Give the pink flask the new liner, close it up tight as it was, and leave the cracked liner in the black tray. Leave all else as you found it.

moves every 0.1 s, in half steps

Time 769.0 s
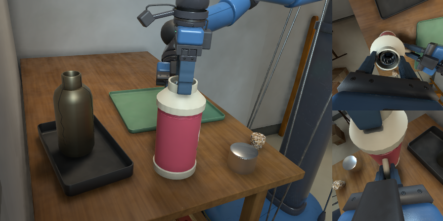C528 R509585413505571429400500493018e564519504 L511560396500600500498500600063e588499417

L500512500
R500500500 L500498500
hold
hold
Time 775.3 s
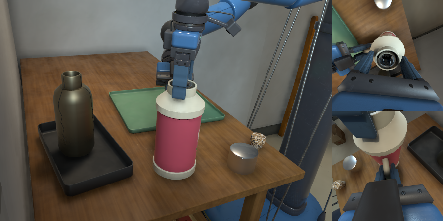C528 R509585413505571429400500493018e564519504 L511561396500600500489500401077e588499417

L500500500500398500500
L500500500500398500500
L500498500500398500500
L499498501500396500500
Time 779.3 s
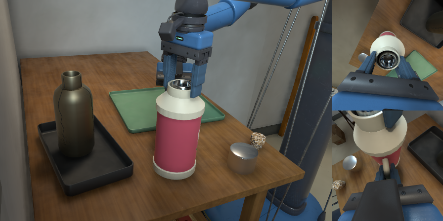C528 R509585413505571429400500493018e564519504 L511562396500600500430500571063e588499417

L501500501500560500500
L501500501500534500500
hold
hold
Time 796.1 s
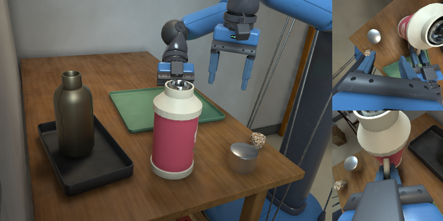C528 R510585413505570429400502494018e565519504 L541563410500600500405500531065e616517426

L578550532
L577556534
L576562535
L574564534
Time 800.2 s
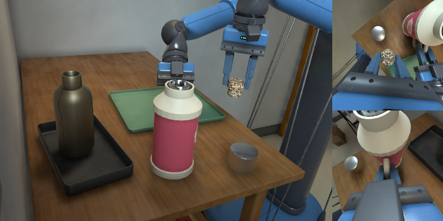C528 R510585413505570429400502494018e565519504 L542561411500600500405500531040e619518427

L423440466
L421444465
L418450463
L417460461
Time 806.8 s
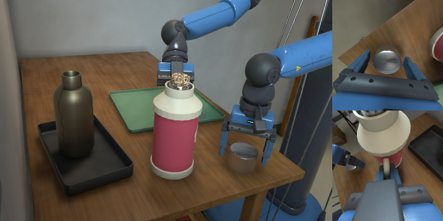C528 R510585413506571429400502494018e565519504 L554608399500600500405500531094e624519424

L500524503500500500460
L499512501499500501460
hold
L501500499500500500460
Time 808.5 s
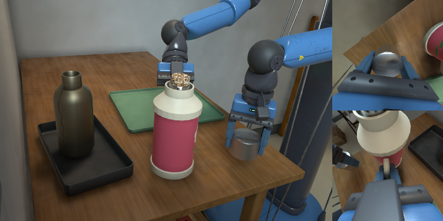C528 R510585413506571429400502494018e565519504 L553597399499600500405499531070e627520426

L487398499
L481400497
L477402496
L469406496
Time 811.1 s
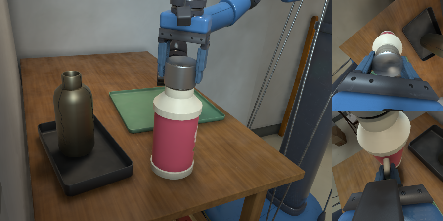C528 R510585413506571429400502494018e565519504 L509555396500600500405500531070e587498417

L499508499
L499508499
L500508500
L500508500
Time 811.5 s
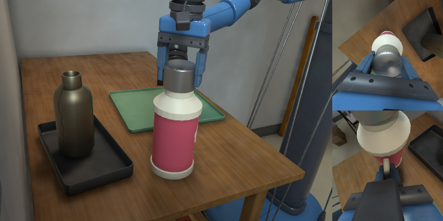C528 R510585413506571429400502494018e565519504 L509557396500600500405500531070e587498417

L501508499
L501508499
L500508500
L500508500
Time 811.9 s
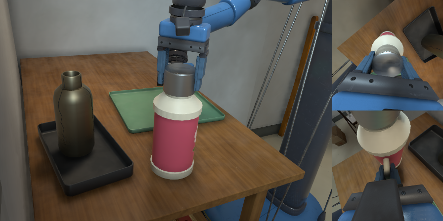C528 R510585413506571429400502494018e565519504 L509559396500600500405500531070e587498417

L500506500
L500508500
L500510503
L499508501
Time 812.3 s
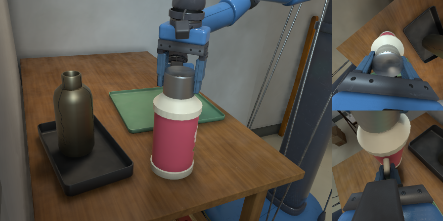C528 R510585413506570429400502494018e565519504 L509560396500600500405500531070e586498417

R500500500500500500500 L500500500
hold
hold
hold
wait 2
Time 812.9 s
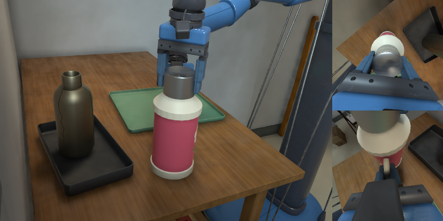C528 R510585413506571429400502494018e565519504 L509560396500600500405500531070e587498417

L500500500501500499516
hold
hold
L500500500
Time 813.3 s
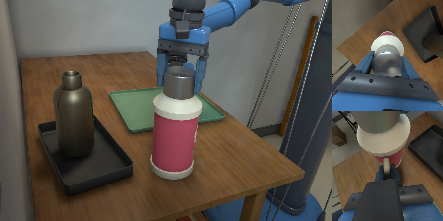C528 R510586413506571429400502494018e565519504 L509560396500600500405500531079e587498417

hold
hold
L500498500
L500488500
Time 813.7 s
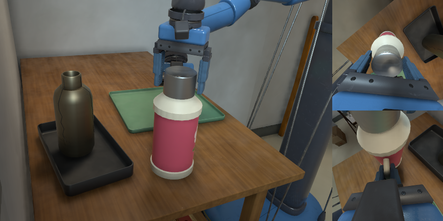C528 R510586413506571429400502494018e565519504 L509560396500600500405500531086e586497416

L501476501
L501456501
L500436500
R507500504500496500500 L501426499
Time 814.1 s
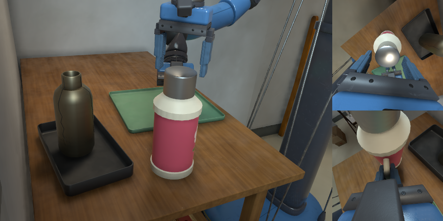C528 R510585413506571429400502494018e565519504 L509549396500600500405500531086e586498417

R517500507500490500500 L501428499
R529500512500480500500 L500440500
R539500519500474500500 L501456501
R548500521500470500500 L501474501
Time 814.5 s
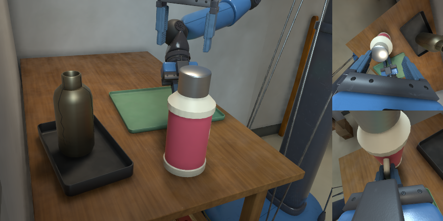C528 R517585417517571431402502478018e566520505 L509537396500600500405500531086e585496416

R551500521500468500500 L500488500
R552500519499468501500
R554500518499468501516 L500500500
R545500513500474500500
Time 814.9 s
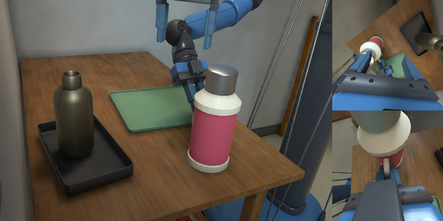C528 R528585420532570436410502457018e567520507 L509536396500600500405500531086e584496416

R530500508500482500500
R516500503500490500500
R506500500
hold
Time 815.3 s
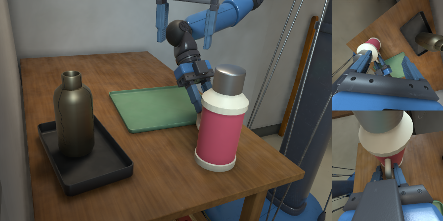C528 R532586421537570440414503449034e568520507 L509536396500600500405500531086e584496416

hold
hold
R500500500
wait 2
R495488509
R489474522
R484458534
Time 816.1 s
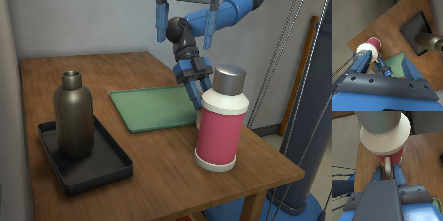C528 R530583423537570439414502450034e568521508 L509536396500600500405500531086e584496416

R480448541500500500526
R479442542
R480442538
R483454528500498500500
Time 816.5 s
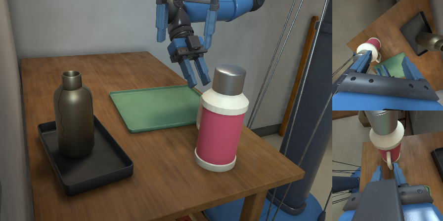C528 R526571433537570439414502450038e571521512 L509536396500600500405500531086e584496416

R488468519
R495484509
hold
hold
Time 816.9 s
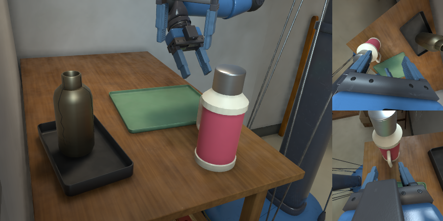C528 R524566435537570440414502449060e571521512 L509536396500600500405500531086e584496416

hold
hold
hold
hold
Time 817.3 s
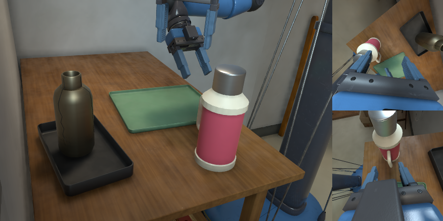C528 R524566435537570440414502449060e571521512 L509536396500600500405500531086e584496416

hold
hold
hold
hold
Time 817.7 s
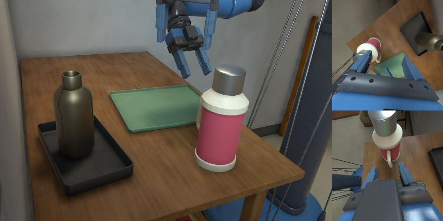C528 R524566435537570440414502449060e571521512 L509536396500600500405500531086e584496416

done
